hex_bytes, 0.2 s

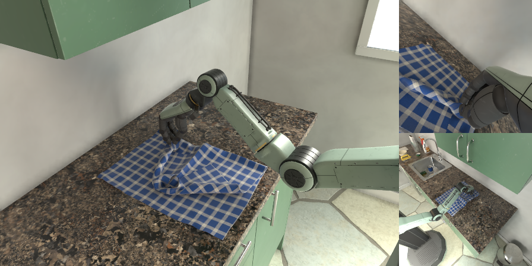R -103 630 870, -3 100 2, -91 -3 42, 0, tips 22 55 144, 27 73 150, 5 71 149, -16 68 145. Camera 681, -2 57 82, 100 3 0

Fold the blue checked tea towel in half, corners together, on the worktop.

8C293674B7C4818789FFF8008008008008008008008008008007F3800
